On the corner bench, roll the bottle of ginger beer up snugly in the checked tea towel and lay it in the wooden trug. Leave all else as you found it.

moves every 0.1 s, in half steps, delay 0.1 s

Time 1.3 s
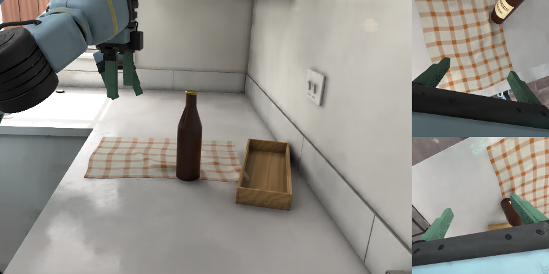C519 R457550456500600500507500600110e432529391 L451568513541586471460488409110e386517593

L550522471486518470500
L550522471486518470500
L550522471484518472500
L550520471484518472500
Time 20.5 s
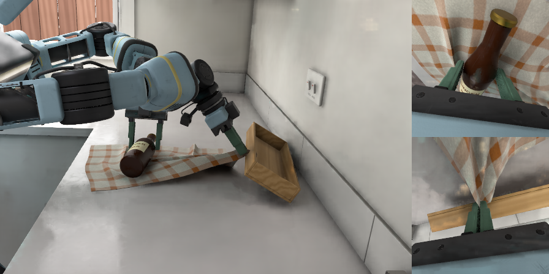C519 R528589477560580493512500599002e448545420 L463602504499593463600499496061e417538585

hold
hold
hold
hold
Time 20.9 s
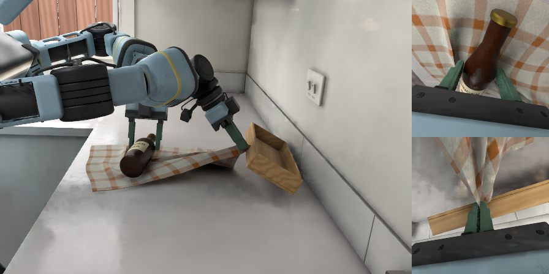C519 R528587477560579493511500599002e448543420 L463602504499593462600499496061e417538585

R498516499
R497534497
R496546499
R494548501
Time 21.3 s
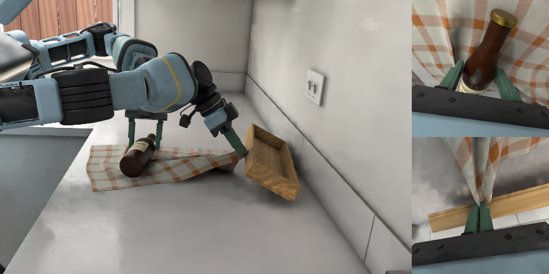C519 R528592477561579493512500599002e448545419 L463602504499593462600499496061e417538585

R493544502
R493540499
R493534499
R493530499501500498500
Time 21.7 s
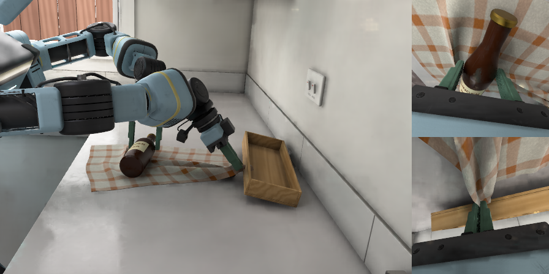C519 R526601477561579493512500599002e449549418 L463602504499593462600500496061e417538585

R491526498503500500500
R493522499506500499500 L500504500500500500528
R497512500518500497500
R497506500529500496500 L500496500
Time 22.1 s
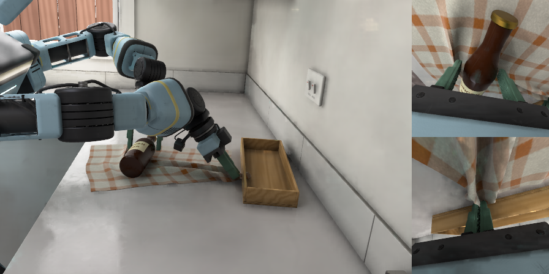C519 R525607477562579496512496599002e450552416 L463602504499593462600500496076e417538585

R498502499535500495500 L501474498500502497500
R498500499537500496500 L504450498498502490460e486482507
R498500499531500497500e499510450 L513428503497502482460e480480512
R500500500524498496500 L531420510496502476460
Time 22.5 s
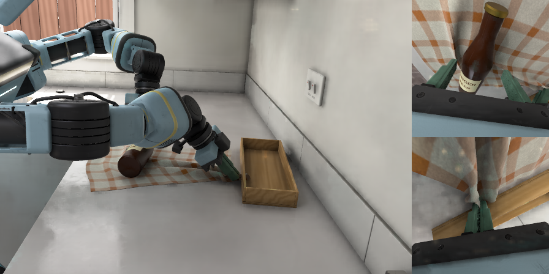C519 R525607477564576514512473595002e451554404 L463597504502592462600496495085e415536586

R500498500513498497500 L564448526494502469460
L591486541495502465460
L601502547495502465500e500528510
L604504547495502465500
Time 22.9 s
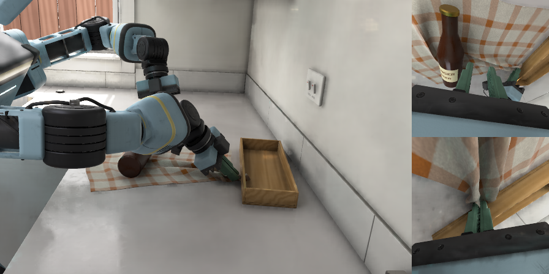C519 R525607476565572522510462592002e450555398 L479586511524588458595471493021e412534589

L602506545495502465500
L602504543494502464500
L601504544494502464500
L597502546495500465500
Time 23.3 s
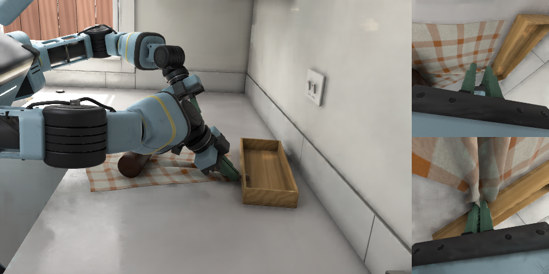C519 R525607476565573522510462592002e451555398 L501587521545577454584447494017e413541590

Re500500500 L579502536496500471500e511536496
L559502525496500476500
L533502514
hold
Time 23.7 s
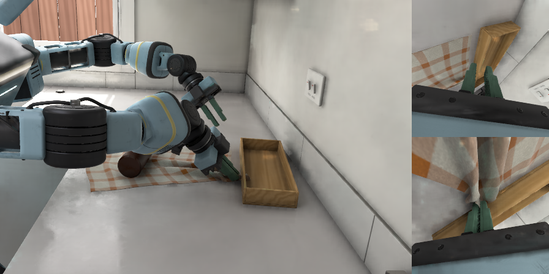C519 R525607477565573522510462592002e450555398 L517587528559565452572431495017e415548589

L500500500
hold
R500500503
R498500509 B500498499
R495500519 B501496496
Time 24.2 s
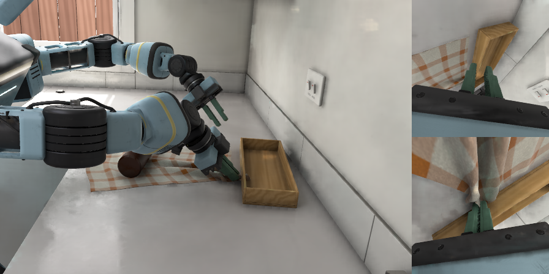C519 R525607477565573522510462592002e451556399 L517587529559565452572431495017e415548589

R493500528501498498500 B502493494
R494500536501496498500 B503490492
R492500545500496500500 B504488491
R489500548500496500500 B504487489
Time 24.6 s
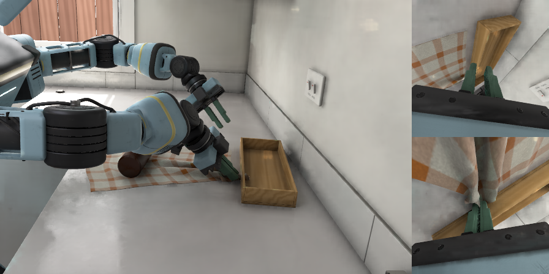C519 R525607477566572522510462592002e451556399 L519587523558565451572431494017e418548585

R488500552500496500500 B504487489
R489498551500496500500 B504487489
R489498548500496500500 B503488490
R491500542 B503489491
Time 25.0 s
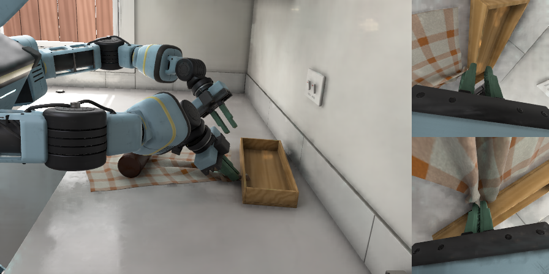C519 R525607477565572522511462592002e450557399 L523587513557565449572431492017e425548576

R492500535501498498500 B503491493
R494500523 B502494495
R497500513500498500500
hold
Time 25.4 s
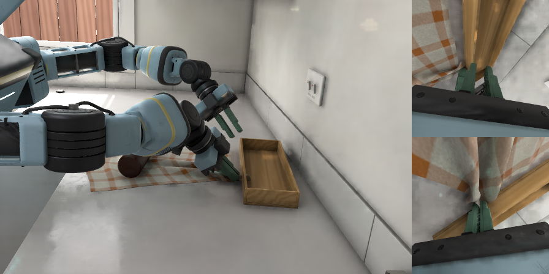C519 R525607476566572522511462592002e450557398 L526587503555565448572431490017e428548571

hold
hold
hold
L500514490500496500500
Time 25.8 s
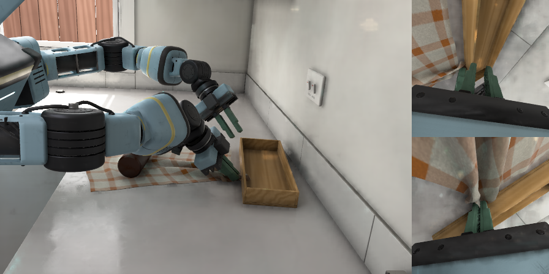C519 R525607477565572522511462592002e450557399 L526587504556565448571431490017e428548571

L502528481498492499500
L506540474498490499500
L509546471498488499500
L512538476
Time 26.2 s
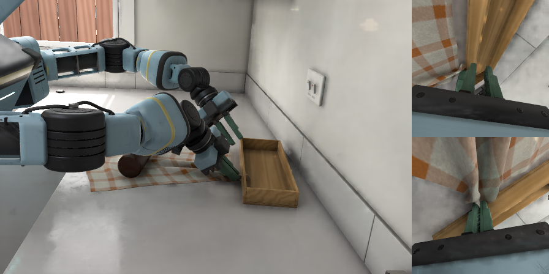C519 R525607477565572522511462592002e450557399 L526593500558564450572430494017e430548569

L514526486500498500500
L512522492
L508520494
L511512499
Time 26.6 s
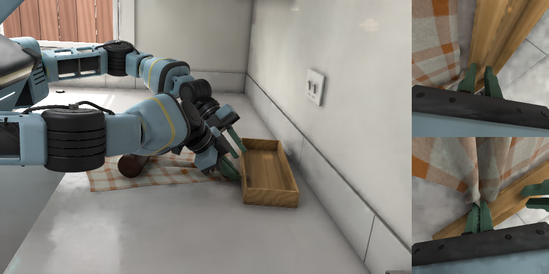C519 R525607477565572522511462592002e450557399 L529600496560564452572430497017e433550565

L517504501
R496498499 L520500498
R490498500 L520500498
R489496501 L518500500
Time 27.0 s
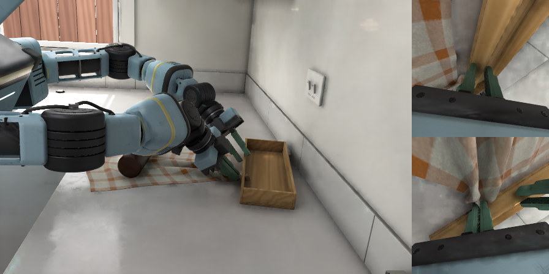C519 R525607477565572522511462592002e450557398 L532601496560564452572430497017e435552563

R483496504 L520498501
R478498505 L526496500
R475500505 L531494497
R475500508 L537492496498498493506
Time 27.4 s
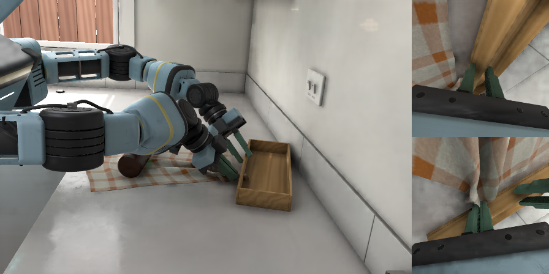C519 R523606476566572522511462592002e450557397 L533602496558566452574433496020e436553561

R473502511 L539490496
R474502512 L540490499
hold
L541490497
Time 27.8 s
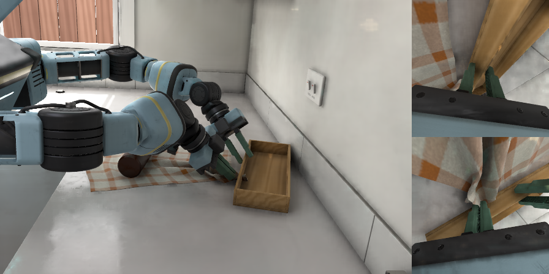C519 R522606476567571521511462592002e450556397 L533602496554569452577436495021e437553560

hold
hold
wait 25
R489502507 L521494499
R499500502 L503498500
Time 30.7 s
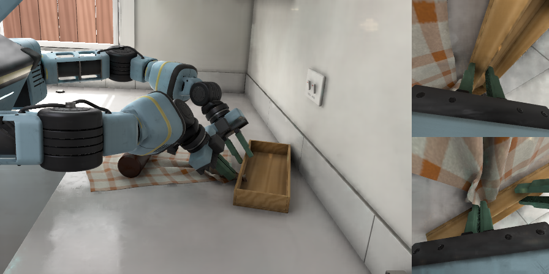C519 R522606475567571521511462592002e450556396 L533602496554569452577436495021e437553560

R504496498 L500500500
R508494496 L501504498
R510490498
R507486501
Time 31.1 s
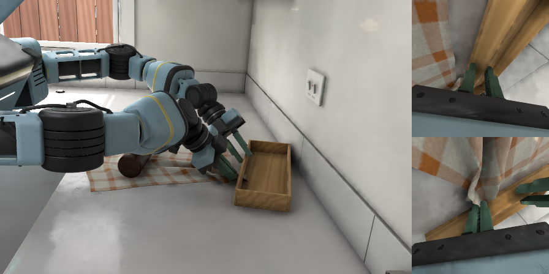C519 R523606475565573522511462592002e450556396 L533602496559564452572431497018e436552562

R504482501
R503480500
R503480500
R503480500
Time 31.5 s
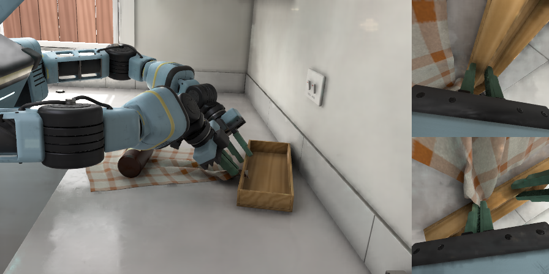C519 R524602475565573523511462592002e450554396 L533602496560564452572430497018e436552562

R507480498
R508482496
R507484498
R507486498
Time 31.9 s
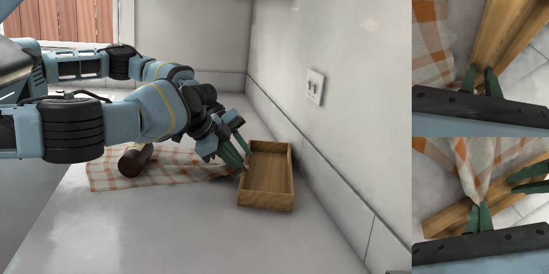C519 R525598475565572523511462592002e450552396 L533602496560564452571430497018e436552562

R504492501
hold
hold
hold
